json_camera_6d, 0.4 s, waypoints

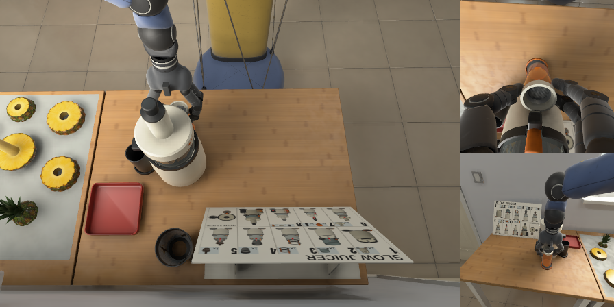R -149 -117 835, 2 53 85, 100 1 -2, 49, tips 0 -36 176, 15 36 178, -15 35 178. Base. Camera 855, -2 -35 -94
{"arm": {"position": [-0.149, -0.117, 0.835], "rotation": [0.019, -0.849, 0.529, 1.000, 0.007, -0.024], "gripper": 0.049, "thumb": [0.000, -0.036, 0.176], "index": [0.015, 0.036, 0.178], "middle": [-0.015, 0.035, 0.178]}, "base": [0.000, 0.000, 0.000]}

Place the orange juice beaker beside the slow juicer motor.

{"arm": {"position": [-0.155, -0.111, 0.847], "rotation": [0.021, -0.850, 0.526, 0.999, 0.003, -0.035], "gripper": 0.034, "thumb": [0.000, -0.023, 0.173], "index": [0.015, 0.025, 0.176], "middle": [-0.015, 0.025, 0.176]}, "base": [0.000, 0.000, 0.000]}
